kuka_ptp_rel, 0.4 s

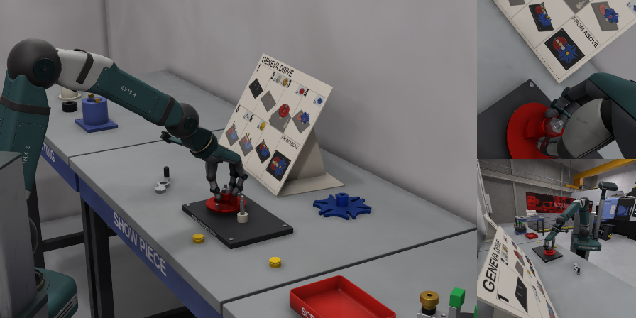R joints 39 9 115 17 0, 476 -323 57, 3 -3 -100, 78 -63 4, 25, tips 15 27 124, 25 67 125, 7 67 125. Torso joints 477. Base. Camera -1174 -790 762, 91 24 -34, 25 -97 -1

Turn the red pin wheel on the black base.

PTP_REL {A1 1.99, A2 -2.02, A3 3.14, A4 -6.84, A5 0.18}
GRIP(55.9)
SET_thumb({thumb_x -0.1, thumb_y -14.5, thumb_z 0.1})
SET_index({index_x -0.4, index_y 13.6, index_z 0.1})
SET_middle({middle_x 0.0, middle_y 14.0, middle_z 0.1})
